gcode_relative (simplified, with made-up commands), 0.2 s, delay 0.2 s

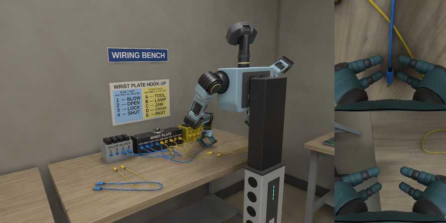R 242 -390 113, -8 0 -100, 0 100 1, 34, tips 19 -25 110, 19 25 109, -19 26 110, -19 -25 109. L 374 -35 -1, -3 8 -100, 91 42 0, 25, tips 19 20 109, 19 -21 109, -19 -22 109, -19 22 109. Base. Camera -768 1063 574, 82 -55 -19, -56 -83 -3

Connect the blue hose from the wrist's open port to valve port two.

T1 G91 G1 X0.0 Y0.0 Z0.0 A0.0 B0.0 C0.0 S34.2
T2 G91 G1 X0.0 Y0.0 Z0.0 A0.0 B0.0 C0.0 S9.6
T2 M100 (thumb) 0.0 -3.3 0.0
T2 M100 (index) 0.0 2.9 0.0
T2 M100 (middle) 0.0 2.6 0.0
T2 M100 (ring) 0.0 -3.3 0.0
